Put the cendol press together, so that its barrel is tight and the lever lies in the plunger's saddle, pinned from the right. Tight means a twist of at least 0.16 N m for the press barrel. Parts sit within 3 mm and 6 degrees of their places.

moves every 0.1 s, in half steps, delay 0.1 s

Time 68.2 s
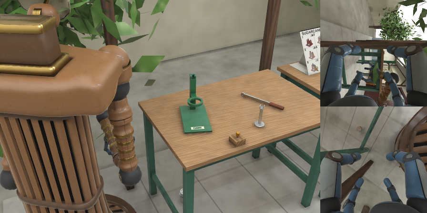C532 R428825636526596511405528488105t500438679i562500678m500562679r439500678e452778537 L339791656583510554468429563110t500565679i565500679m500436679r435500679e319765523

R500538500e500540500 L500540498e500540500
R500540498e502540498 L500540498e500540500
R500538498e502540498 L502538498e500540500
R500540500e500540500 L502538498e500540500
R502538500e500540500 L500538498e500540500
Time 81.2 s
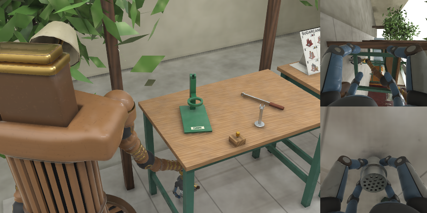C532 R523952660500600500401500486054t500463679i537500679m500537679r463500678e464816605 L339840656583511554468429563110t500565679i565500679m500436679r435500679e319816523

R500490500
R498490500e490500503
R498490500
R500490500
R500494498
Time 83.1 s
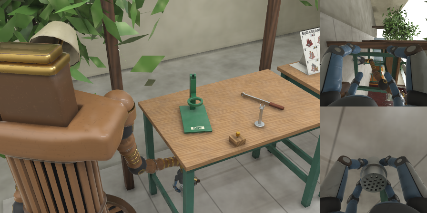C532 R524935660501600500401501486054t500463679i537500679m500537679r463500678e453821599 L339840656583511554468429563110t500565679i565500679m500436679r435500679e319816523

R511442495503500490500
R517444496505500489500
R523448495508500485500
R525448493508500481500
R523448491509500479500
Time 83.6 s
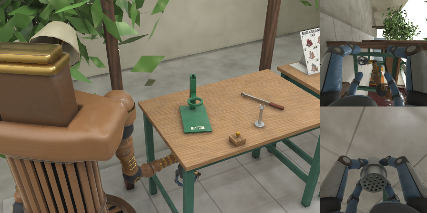C532 R529920659513599506402514487054t500463679i537500679m500537679r463500678e446826588 L339840656583511554468429563110t500565679i565500679m500436679r435500679e319817523

R523450491509500479500
R520448488511500479500m502489496r509500497
R516446486511500477500
R512446481509498477500
R506446481511498477500
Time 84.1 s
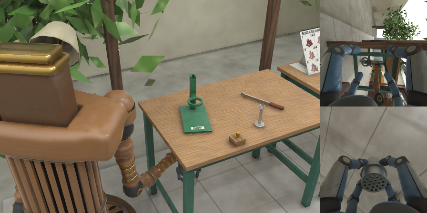C532 R535905656534593514407536489054t500463679i537500679m501537679r463500678e448831566 L339840656583511554468429563110t500565679i565500679m500436679r435500679e319817523

R503446480511500477500e551498400
R499446478511500479500
R493450477508500481500
R487454476506500485500
R477458475506500487500
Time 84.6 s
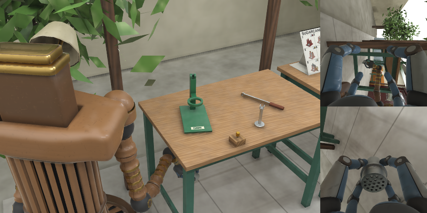C532 R535890650552582522417555493054t500463678i537500679m501537679r464500678e460829540 L339840656583511554468429563110t500565679i565500679m500436679r435500679e319817523

R469464472505500489500
R463468473503500492500
R457470474503500494500m500489496r508499497
R453472474503500494500
R453474474501500496500
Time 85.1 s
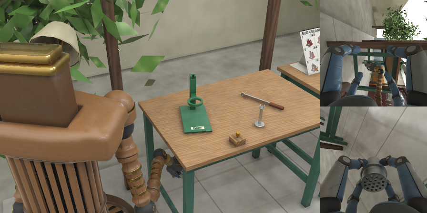C532 R525880643560576526422563495054t500463678i537500679m501537679r463500678e466825524 L339840656583511554468429563110t500565679i565500679m500436679r435500679e319817523

R453476476500500498500
R451478476500500498500
R448480477
R448484479
R446488479498500502500
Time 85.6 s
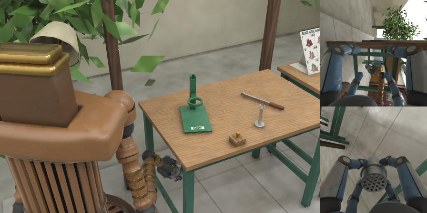C532 R511874637561574527424565496054t500463678i537500679m500537679r463500678e469822515 L339840656583511554468429563110t500565679i565500679m500436679r435500679e319817523

R446490479498502504500
R446490481497502506500
R446492481495500505500
R444492481
R444492483498500504500
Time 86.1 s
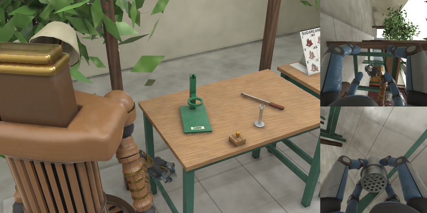C532 R495872631559577526422562495054t500463678i537500679m500537679r463500678e469820511 L339840656583511554468429563110t500565679i565500679m500436679r435500679e319817523

R445494487497500506500
R445496491495500507500
R442496495495500507500
R442496497497500508500
R442498499497502508500
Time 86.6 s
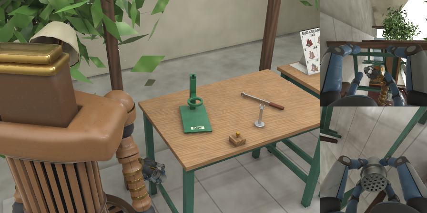C532 R479871628554580524418557493054t500463678i537500679m500537679r463500678e468821511 L339840656583511555468429563110t500565679i565500679m500436679r435500679e319817523

R441498503495500507500e493512525
R441496505495500507500
R441496503497500508500
R441498505497500508500
R441500505495500509500
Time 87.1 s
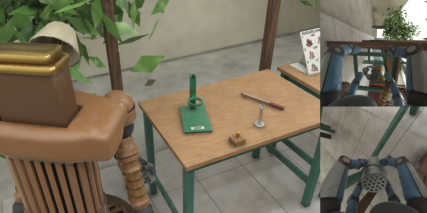C532 R462870628549585521415551492054t500463678i537500679m500537679r463500678e465824517 L339840656583511555468429563110t500565679i565500679m500436679r435500679e319817523

R439500506495500509500
R441500507495500509500
R442500509497500512500
R442500509494500513500
R442500511494500513500
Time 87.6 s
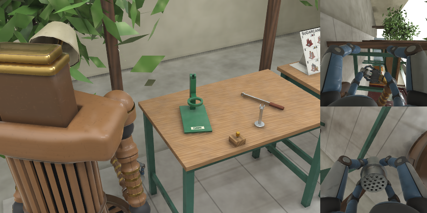C532 R445871630541590518410543490054t500463678i537500679m500537679r463500678e460827525 L339840656583511555468429563110t500565679i565500679m500436679r435500679e319817523

R444502513494500513500
R450502512495500511500
R459500509497500510500
R471500506497500508500
R481500504497500506500
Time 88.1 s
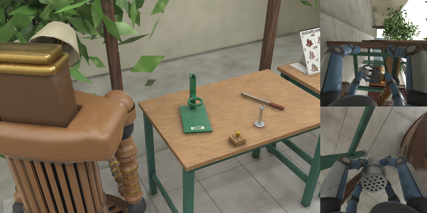C532 R431872634531594514406533488054t500463678i537500679m500537679r463500678e454829533 L339840656583511555468429563110t500565679i565500679m500436679r435500679e319817523

R492498501
R498498500
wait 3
Ri488500496m500490497r507499498
R500494500 L500496498
R500488500e502490500 L500490498e500490500
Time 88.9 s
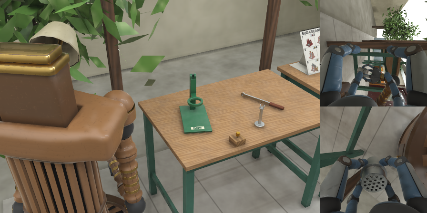C532 R429872634530595513406531488054t500463678i537500679m500537679r463500678e453830535 L339840656583511555468429563110t500565679i565500679m500436679r435500679e319817523

R500482500e502482500 L500484500e500482500
R500478498e502476500 L500478500e500476502
R500472498e500472500 L502472498e500472500
R500464500e500464500 L500464498e500464500
R500460500e500460500 L500460500e500460500
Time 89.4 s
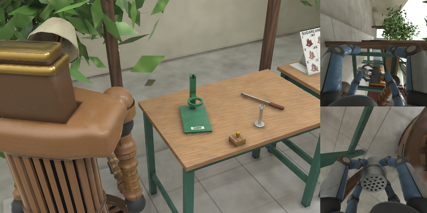C532 R429867634530595513406531488054t500463678i537500679m500537679r463500679e453825535 L339834656583510554468429563110t500565679i565500679m500436679r435500679e319812523

R500454500e500460500 L500454500e500460500
R500448498e498462502 L500448498e500460498
R500452500e500462502 L500452498e500460498
R500456500e500460502 L500458500e500460500
R500460500e500460500 L502460500e500460502
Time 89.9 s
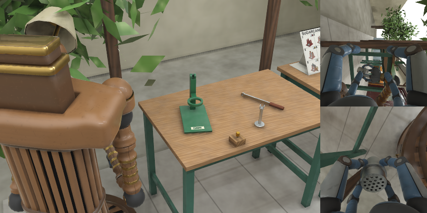C532 R429854634530595513406531488054t500463678i537500679m500537679r463500679e453814535 L339822656583511555468430563110t500565679i565500679m500436679r435500679e319800523

R500460500e500460500 L500460500e500460500
R500460498e500460500 L500460498e500460500
R500458498e500460500 L500458498e500460500
R500456498e500460500 L500458498e500460500
R500458500e500460500 L500460500e500460500
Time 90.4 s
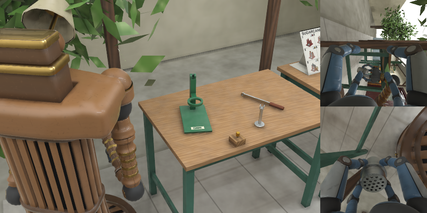C532 R429843634530595513406531488054t500463678i537500679m500537679r463500679e453802535 L339810656583511554468429563110t500565679i565500679m500436679r435500679e319789523

R500458500e500460500 L500458500e500460500
R500460500e500460500 L502460498e500460500
R500458498e500460500 L502458498e500460500
R500458498e500460500 L500458500e500460500
R500460500e500460500 L500460500e500460500
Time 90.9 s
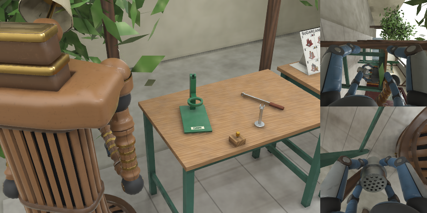C532 R429831634530595513406531488054t500463678i537500679m500537679r463500679e453791535 L339799656583511554468429563110t500565679i565500679m500436679r435500679e319778523

R500460500e500460500 L500462498e500460500
R500456498e500460500 L500458498e500460500
R500458498e500460500 L500456498e500460500
R500460498e500460500 L500458498e500460500
R500460500e500460500 L500462500e500460500
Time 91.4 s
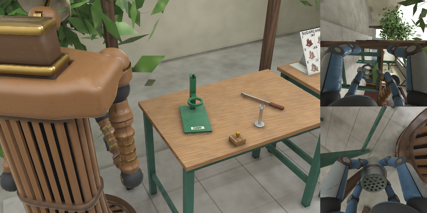C532 R429820634530595513406531488054t500463678i537500679m500537679r463500679e453780535 L339788656583511554468429563110t500565679i565500679m500436679r435500679e319766523

R500456500e500460500 L500458500e500460500
R500458498i489499495m501489496r508500497e500460500 L500458498e500460500
R500460498e500460500 L500460498e500460500
R500458500e500460500 L500460498e500460500
R500460500e500460500 L502460500e500460500
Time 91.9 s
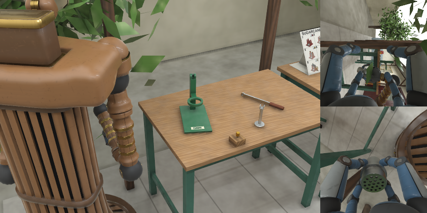C532 R429809634530595513406531488054t500463678i537500679m500537679r463500679e453768535 L339777656583511554468429563110t500565679i565500679m500436679r435500679e319755523

R500460498e500460500 L502458500e500460500
R500458498e500460500 L500458498e500460500
R500456498e500460500 L500458498e502460500
R500458500e500460500 L500458498e502460500
R500460500e500460500 L500460498e500460500
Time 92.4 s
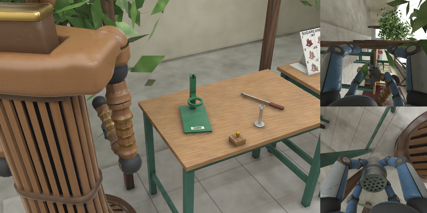C532 R429797634530595513406531488054t500463678i537500678m500537679r463500679e453757535 L339765656583511555468429563110t500565679i565500679m500436679r435500679e319744523

R500458498e500460500 L500460498e500460500
R500460498e500460498 L500460498e500460500
R500458498e500460500 L500458498e500460500
R502460498e500460500 L502460500e500460500
R500458500e500460500 L502460500e500460500
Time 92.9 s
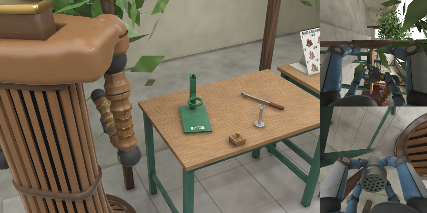C532 R429786634530595513406531488054t500463678i537500678m500537679r463500679e453746535 L339754656583511554468429563110t500565679i565500679m500436679r435500679e319732523

R500458500e500460500 L500458498e500460500
R500458498e500460500 L500460498e500460500
R500464498e500460498 L500464498e500460500
R500470498e502460498 L500470498e500462502
R500478498e502468498 L500478498e500470502
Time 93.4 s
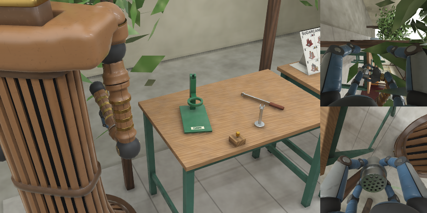C532 R429775634530595513406531488054t500463678i537500678m500537679r463500679e453734535 L339743656583511555468429563110t500565679i565500679m500436679r435500679e319721523

R500484500 L502484498
R500488500i490498496m502489496r509501497e500492500 L502490498e500492500
L500494500
hold
L500498498
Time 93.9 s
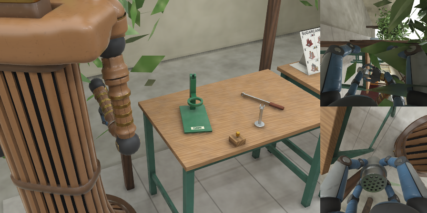C532 R429772634530595513406531488054t500463678i537499678m501537679r463500679e453729535 L339740656583511554468429563110t500565679i565500679m500436679r435500679e319716523

hold
Ri489500496m500489496r508499497
hold
R502492498 L500492498
R502484498e500486498 L500484498e500486500
R500476498e500474498 L500476498e500474500
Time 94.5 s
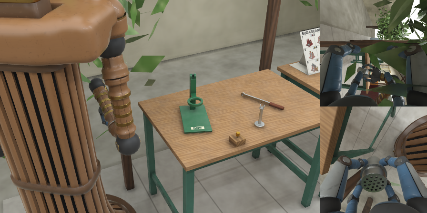C532 R429771634530595513406531488054t500463678i537500679m501537679r463500678e453730535 L339739656583511554468429563110t500565679i565500679m500436679r435500679e319716523

R500470498e500468500 L500470498e500468502
R500462498e500464500 L502464498e500464500
R500454498e500460500 L502456500e500460500
R500448498e498460502 L500450498e500458500
R500450500e498460502 L500448498e500460498
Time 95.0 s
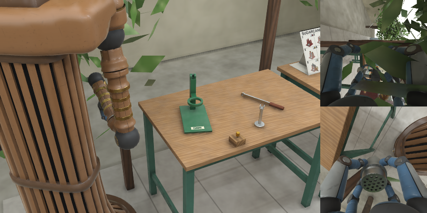C532 R429762634530595513406531488054t500463678i537500679m501537679r463500678e453720535 L339730656583511554468429563110t500565679i565500679m500436679r435500679e319707523

R500456500e500460502 L500456498e500460500
R500456498e500460502 L500458498e500460500
R500460498e500460500 L500460498e500460500
R500460498e500460500 L500460498e500460500
R500458498e500460500 L500458498e500460500
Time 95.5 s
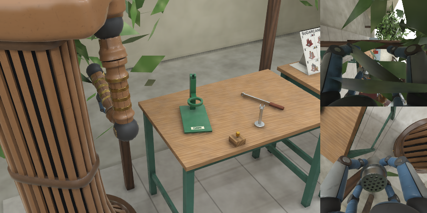C532 R429750634530595513406531488054t500463678i537500679m501537679r463500678e453709535 L339717656583511554468429563110t500565679i565500679m500436679r435500679e319696523

R500458498e500460500 L502458498e500460500
R500458498t501507497i489501496m499489495r508498497e500460500 L502458498e500460500
R500460498e500460500 L500460500e500460500
R500458500e500460500 L500458500e500460500
R500458500e500460500 L500458498e500460500
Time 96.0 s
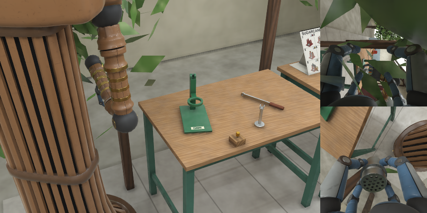C532 R429738634530595513406531488054t500463678i537500678m500537679r463499678e453698535 L339706656583511555468429563110t500565679i565500679m500436679r435500679e319685523

R502456498e500460500 L500458498e500460500
R502458498e500460500 L500460498e500460500
R500460498e500460500 L502460498e500460500
R500458498e500460500 L502458498e500460500
R500460498e500460500 L500460498e500460500
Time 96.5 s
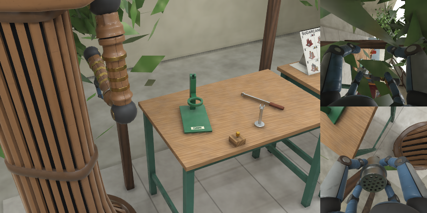C532 R429728634530595513406531488054t500463678i537500678m500537679r463499679e453687535 L339696657583511555468429563110t500565679i565500679m500436679r435500679e319673523

R500460498e500460500 L500460498e500460500
R500458498e500460500 L500458498e500460500
R500456498i489499496m501490496r508500497e500460500 L500458498e500460500
R500458498e500460500 L500460498e500460500
R500458498e500460500 L500458498e500460500
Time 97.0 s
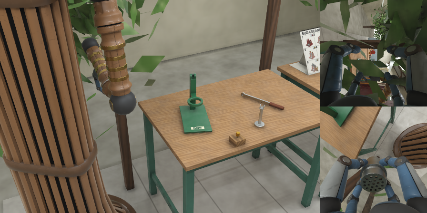C532 R429717634530595513406531488054t500463678i537500678m500537679r463499679e453675535 L339685657583511555468429563110t500565679i565500679m500436679r435500679e319662523

R500458498e500460500 L502458498e500460500
R500460498e500460500 L502460498e500460500
R500460498e500460500 L500460498e500460500
R502458498e500460500 L500460498e500460500
R502460498e500460500 L500460498e500460500
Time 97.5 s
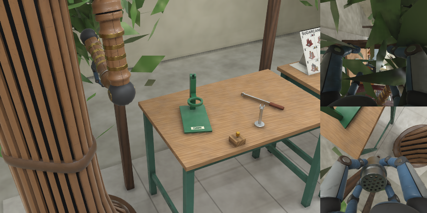C532 R429704634530595513406531488054t500463678i537500678m500537679r463500679e453664535 L339672657583511555468429563110t500565679i565500679m500436679r435500679e319651523

R500466498e500460498 L500464498e500460500
R500472498e500460498 L500472498e500462502
R500478498 L502480498
R500488498e500488500 L502488496e500488500
hold
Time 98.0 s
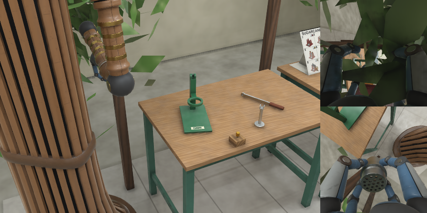C532 R429696634530595513406531488054t500463678i537500678m500537679r463500679e453654535 L339664657583511554468429563110t500565679i565500679m500436679r435500679e319641523

L500498498
hold
hold
hold
B499500500
B496498502
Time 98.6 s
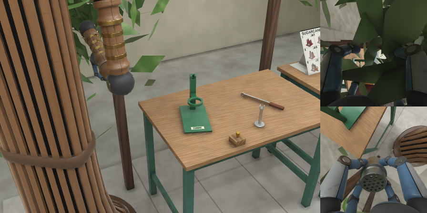C532 R429696634530595513406531488054t500463678i537500678m500537679r463500679e453653535 L339664657583511554468429563110t500565679i565500679m500436679r435500679e319640523

R500496498 B491495506
B486491510
B481488513
B476485515
B471482518
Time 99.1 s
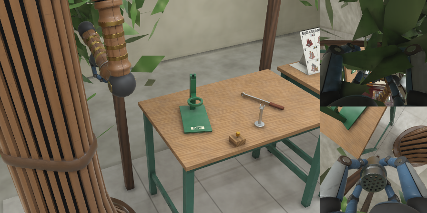C532 R428696629530595513406531485054t500463678i537500678m500537679r463500679e456653530 L338664649582511557466430562110t500565679i565500679m500436679r435500679e322640514

B467480522
B463477525
B460475527
B456472529
B452470532
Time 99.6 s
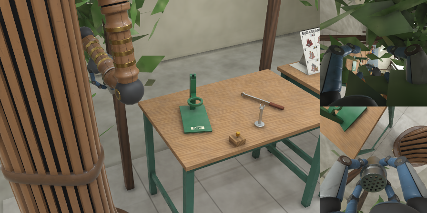C532 R429696612528595516408531477054t500463678i537500678m500537679r463500679e465653516 L337664624576510564461430559110t500565679i565500679m500436679r435500679e333640488

B449468534
B447466536
B445465537
B443464538
B442462539
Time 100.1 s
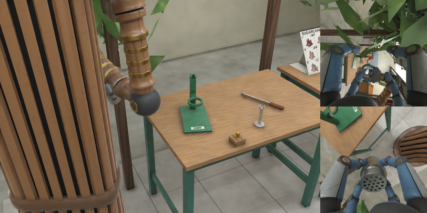C532 R433695586526595520412531465054t500463678i537500678m500537679r463500679e481653496 L340664585567510573453429553110t500565679i565500679m500436679r435500679e354640451

B441462540
Rm501490496r509500496 B440462540
B440461540
Ri490499497 B440461540
B441462540
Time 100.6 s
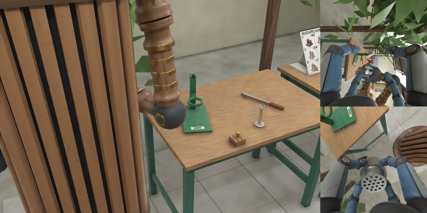C532 R441695557522595524418531452054t500463678i537500678m500537679r463500678e503653476 L349664542555510583445429545110t500565679i565500679m500436679r435500679e384640411

B442463539
B444464538
Rt501508497i489500496m500490497r508500497 B446465537
B448467535
B450469533
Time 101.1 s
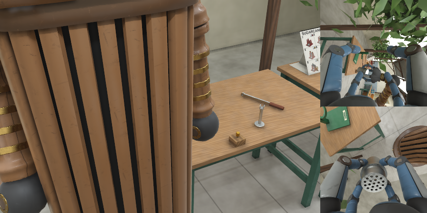C532 R454695531518595527427531440054t500463678i537499679m501537679r464500678e527653460 L365663502542510590439429536110t500565679i565500679m500436679r435500679e419640378

B453471531
B457473529
B461476526
B465478523
B469481521
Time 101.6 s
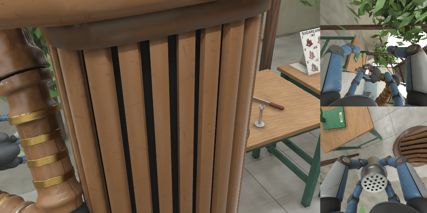C532 R466695511515595529434531432054t500463678i537500679m501537679r464500678e547653450 L382663472531510595435429529110t500565679i565500679m500436679r435500679e450640356

B473484518
B478486514
B483489511
B488493508
Rt501507497i488500495r508498497 B493496505
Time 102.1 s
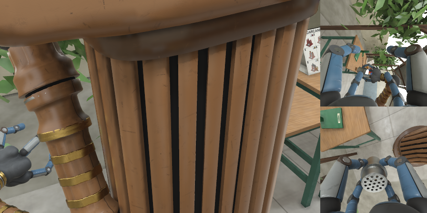C532 R474695501513595530439531428054t500463678i537500679m501537679r464500678e559653445 L393663457524510596434429524110t500565679i565500679m500436679r435500679e468640345

B497498502
B500496500
Rt501507497i489500496 B500490500
B500482500
B500476500
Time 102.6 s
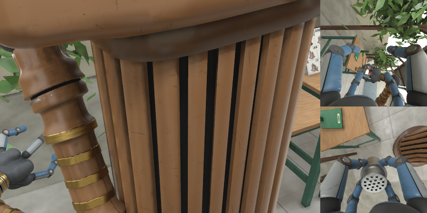C532 R476695501513594530439532427054t500463678i537500679m500537679r463500678e562653446 L394664456524510597433430524110t500565679i565500679m500436679r435500679e472640345

B500470500
B500464500
B500458500
B500454500
B500450500
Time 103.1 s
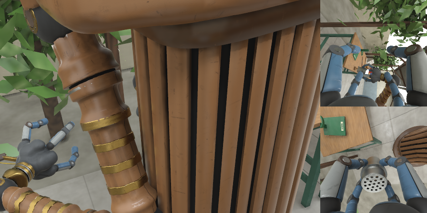C532 R492695511513595530439531427054t500463678i537500679m500537679r463500678e578653455 L411663466524511597433429524110t500565679i565500679m500436679r435500679e487640354

Rm500489495r508499497 B500445500
B500441500
B500439500
B500437500
B500435500
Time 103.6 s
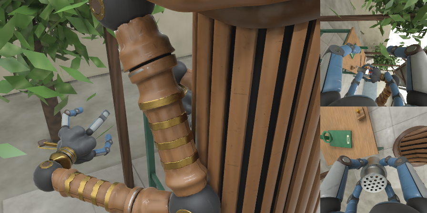C532 R519696527513595530439531427054t500463678i537500679m500537679r463500678e604653471 L438663482524511597433429524110t500565679i565500679m500436679r435500679e514640370

B500433500
B500433500
B500434500
B500435500
B500436500
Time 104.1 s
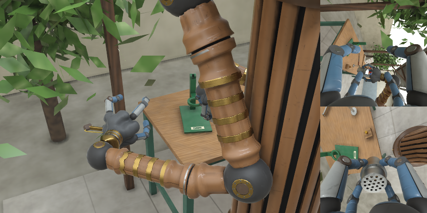C532 R551696546513595530439531427054t500463678i537500679m500537679r463500678e636653490 L470663501524511597433429524110t500565679i565500679m500436679r435500679e546640389

B500439501
B500442501
B500445500
B500449500
B500454500
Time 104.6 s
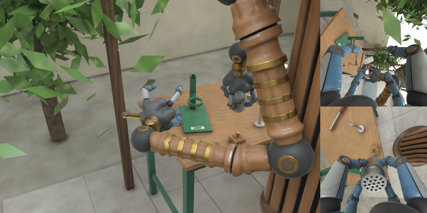C532 R580696563513595530439531427054t500463678i537500679m500537679r463500678e665653507 L499663518523511597433429524110t500565679i565500679m500436679r435500679e575640406

B500459500
B500464500
B500470500
B500476500
B500482500
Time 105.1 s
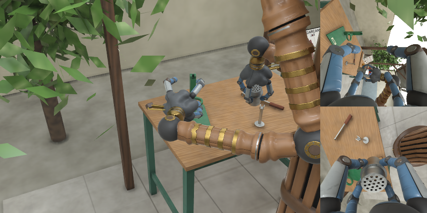C532 R599696575513595530439531427054t500463678i537500679m500537679r463500678e684653518 L518663529523511597433429524110t500565679i565500679m500436679r435500679e594640418

B500489500
B501495500
Rt501507498r508500498 B506494500
B516487500
B527478500
